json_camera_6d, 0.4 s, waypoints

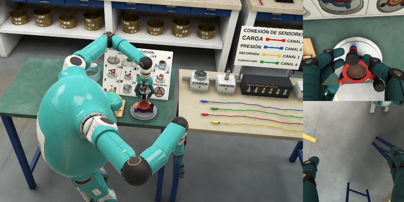R 99 272 1358, -5 75 66, -42 -61 67, 126, tips 0 -75 146, 12 74 147, -12 74 147. L -42 -34 1809, -5 74 68, 98 18 -12, 33, tips 0 25 146, 12 -25 147, -12 -25 147. Base. Camera 1260, 4 -75 -66
{"right": {"position": [0.099, 0.272, 1.358], "rotation": [-0.906, 0.247, -0.342, -0.420, -0.615, 0.668], "gripper": 0.126, "thumb": [0.000, -0.075, 0.146], "index": [0.012, 0.074, 0.147], "middle": [-0.012, 0.074, 0.147]}, "left": {"position": [-0.042, -0.034, 1.809], "rotation": [0.213, -0.653, 0.727, 0.976, 0.181, -0.124], "gripper": 0.033, "thumb": [0.000, 0.025, 0.146], "index": [0.012, -0.025, 0.147], "middle": [-0.012, -0.025, 0.147]}, "base": [0.000, 0.000, 0.000]}

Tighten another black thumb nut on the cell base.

{"right": {"position": [0.099, 0.272, 1.359], "rotation": [-0.906, 0.247, -0.343, -0.420, -0.615, 0.667], "gripper": 0.126, "thumb": [0.000, -0.075, 0.146], "index": [0.012, 0.074, 0.147], "middle": [-0.012, 0.074, 0.147]}, "left": {"position": [-0.042, -0.035, 1.810], "rotation": [-0.596, -0.562, 0.574, 0.801, -0.360, 0.478], "gripper": 0.033, "thumb": [0.000, 0.026, 0.146], "index": [0.012, -0.025, 0.147], "middle": [-0.012, -0.025, 0.147]}, "base": [0.000, 0.000, 0.000]}
